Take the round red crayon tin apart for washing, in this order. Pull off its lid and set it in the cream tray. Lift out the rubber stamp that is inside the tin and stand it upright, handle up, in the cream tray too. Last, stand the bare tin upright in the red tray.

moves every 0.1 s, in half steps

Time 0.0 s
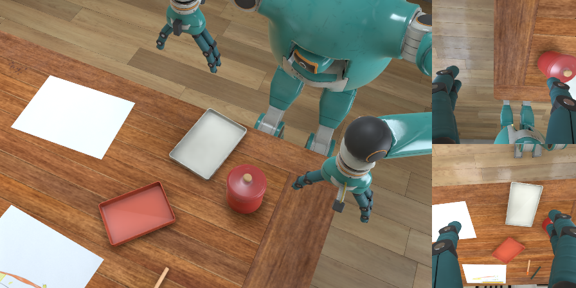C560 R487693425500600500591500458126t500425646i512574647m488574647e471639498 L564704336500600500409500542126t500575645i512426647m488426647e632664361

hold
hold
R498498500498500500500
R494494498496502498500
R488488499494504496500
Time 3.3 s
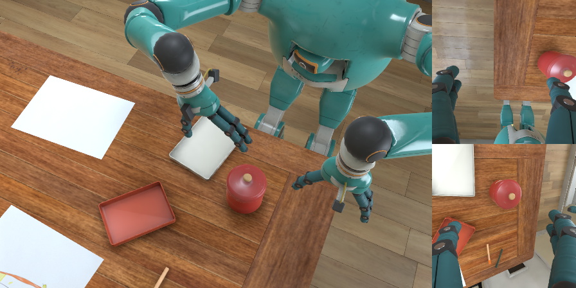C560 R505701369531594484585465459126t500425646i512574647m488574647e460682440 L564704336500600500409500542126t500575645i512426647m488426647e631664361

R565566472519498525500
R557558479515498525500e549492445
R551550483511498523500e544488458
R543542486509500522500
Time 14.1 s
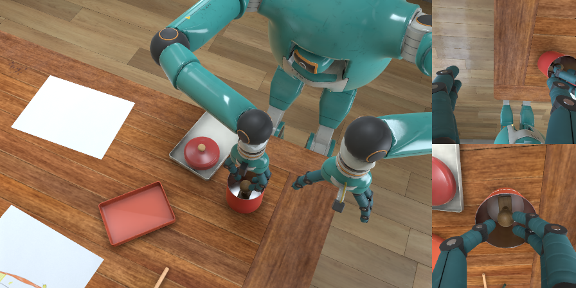C560 R523739364500600500591500458025t500478646i512521647m488521647e477686422 L563704336500600500409500542126t500575645i512426647m488426647e632664361

R498526500
R500522500
R500512500
hold
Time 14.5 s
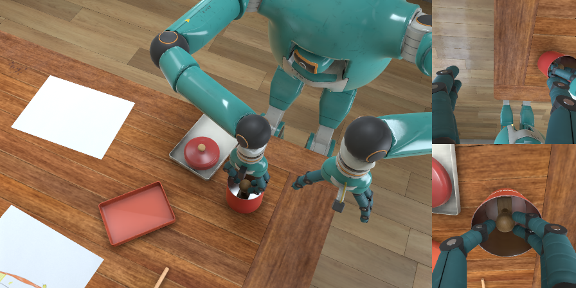C560 R523742364500600500591500458025t500479646i512520647m488521647e476688422 L563704336500600500409500542126t500575645i512426647m488426647e632664361

hold
R500502500t500505500i500494500m500495500
hold
R500502500t500505500i500494500m500495500
Rt500503499i500498499m500498499
Rt500507497i500495497m500496498
Rt500510495i500493496m500493497
Rt500511496i500492497
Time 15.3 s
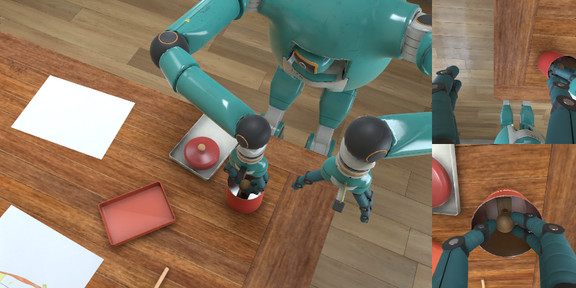C560 R523742364500600500591500458019t500481645i512517647m488518646e476688422 L563704336500600500409500542126t500575645i512426647m488426647e632664361

R500496498m500492498
R498490500
R498484500
R500472500
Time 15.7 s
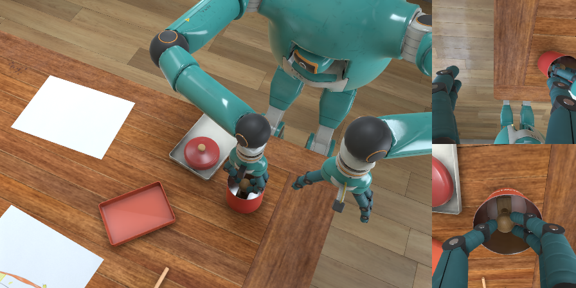C560 R522741364500600500591500458019t500482645i512517646m488518647e476688422 L563704336500600500409500542126t500575645i512426647m488426647e632664361

R504458498
R504440500
R502428502
R500426500
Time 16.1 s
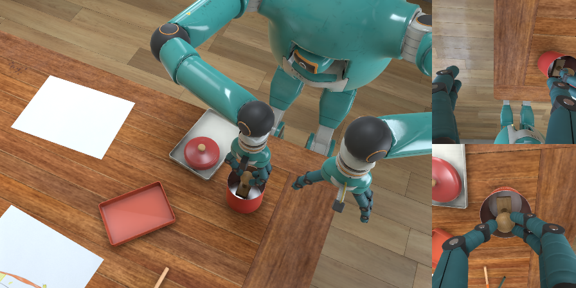C560 R523729364500600500591500458019t500482645i512517646m488518647e478682422 L563704336500600500409500542126t500575645i512426647m488426647e632664361

R500434498e510458501 Le500498500
R502450500e508454506
R500466502e504460508
R498484502
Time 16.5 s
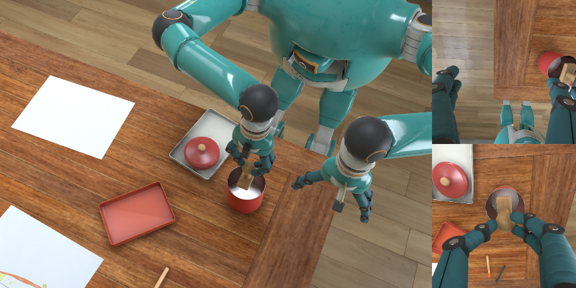C560 R523717364500600500591500458019t500482645i512517646m488518647e479673423 L564704336500600500409500542126t500575645i512426647m488426647e632664361

R498494500
hold
hold
R495498514
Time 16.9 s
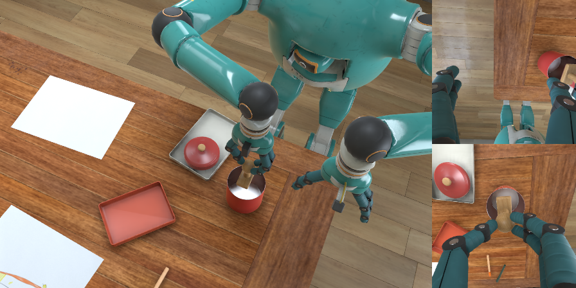C560 R523717364500600500591500458019t500482645i512517646m488518647e479672423 L563704336500600500409500542126t500575645i512426647m488426647e632664361

R488498533
R479500553
R472500570
R465498584
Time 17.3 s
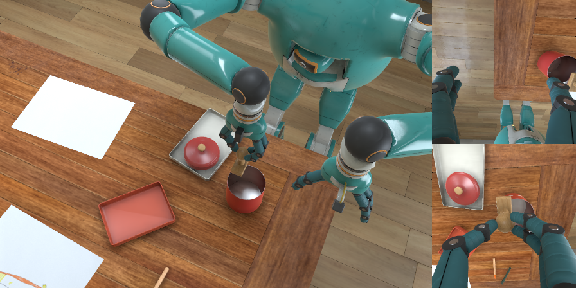C560 R519717375500600500591500458019t500482645i512517646m488518647e471672431 L564704336500600500409500542126t500575645i512426647m488426647e632664361

R463502592
R463510596
R465518594m500491497
R467526594
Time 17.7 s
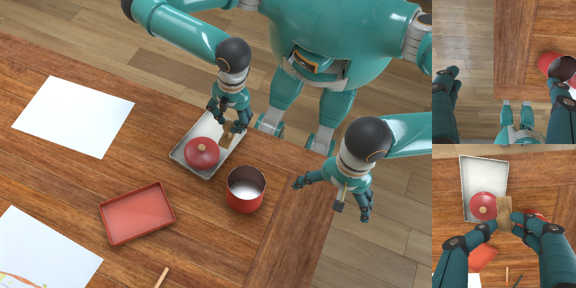C560 R511719395500600499591500458019t500482645i512517646m488518647e458672447 L563704336500600500409500542126t500575645i512426647m488426647e632664361

R469532592
R467536586
R468542576
R481558551
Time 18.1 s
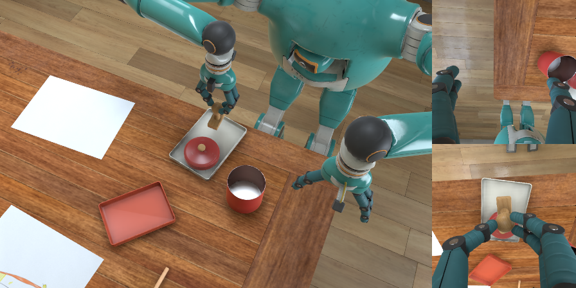C560 R504727414500600499591500458019t500482645i512517646m488518647e450674466 L563704336500600500409500542126t500575645i512426647m488426647e632664361

R493572524e487518527
R498564508
R498548504
R498532502
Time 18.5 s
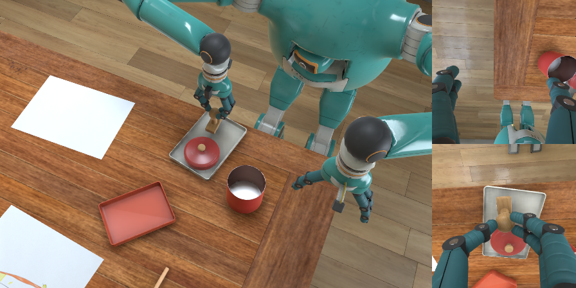C560 R503740417500600500591500458019t500482645i512517646m488518647e449678469 L563704336500600500409500542126t500575645i512426647m488426647e632664361

R500524502
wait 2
R500502500
hold
Rt500507498i500495499m500493498
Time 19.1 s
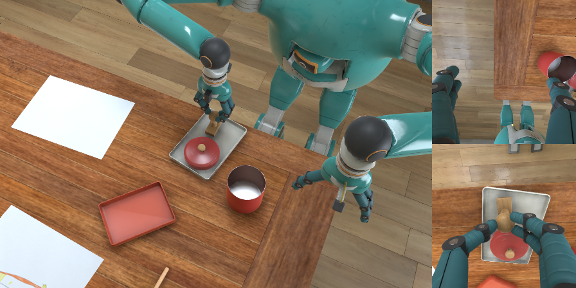C560 R503743418500600500591500458019t500482646i512517647m488518646e448680469 L564704336500600500409500542126t500575645i512426647m488426647e632664361

Rt500502499i500498499m500498499
R500500498t500499500i500501500m500501500
R498498498t500498500i500502500m500502500
R498496498t500497500i500504500m500504500
R498490500t500496500i500505500m500505500
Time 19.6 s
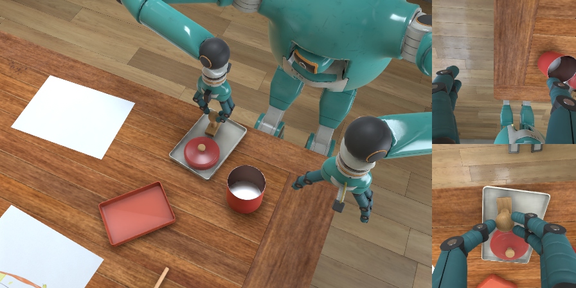C560 R503742417500600500591500458024t500479646i512519647m488521647e448680469 L563704336500600500409500542126t500575645i512426647m488426647e632664361

R500484500t500489500i500512500m500512500
R500472500498498500500t500481500i500519500m500519500
R502458498498496500500t500475500i500525500m500524500
R509446481494492502500t500473500i500528500m500527500
